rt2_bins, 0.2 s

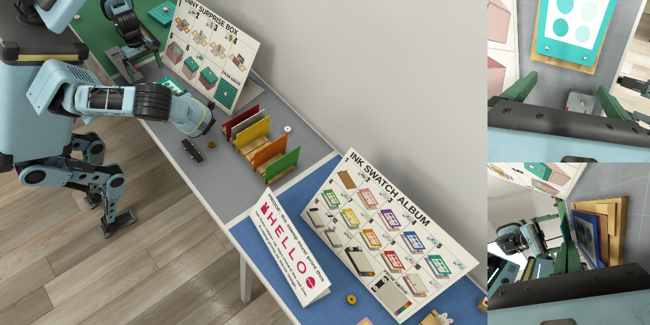R 414 -271 59, 2 98 -20, 0 -20 -98, 1. L 392 -104 64, 0 -26 -97, -100 0 0, 110. Base. Camera 7 -1226 1168, 33 42 -84, 79 -61 0

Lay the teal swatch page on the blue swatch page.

0 128 128 124 128 128 128 255 128 128 128 128 128 128 0 128 128 128
